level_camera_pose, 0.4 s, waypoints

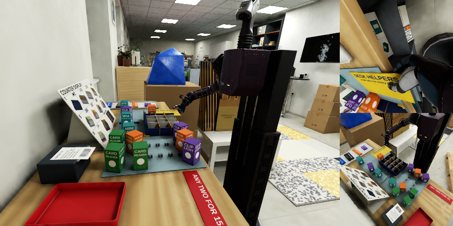R 48 379 1258, -77 0 -64, 0 100 0, 26, tips 13 20 104, 20 59 105, 5 58 105, -8 34 55, -18 33 50. Base. Camera 386, 1 30 95, 100 -4 0
R512595565423500436500600500026t500500500i500500500m500500500r500500500l500500500 B500500500

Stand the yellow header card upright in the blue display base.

R512595565423500436500600500015t500506500i500493500m500493500l500501500
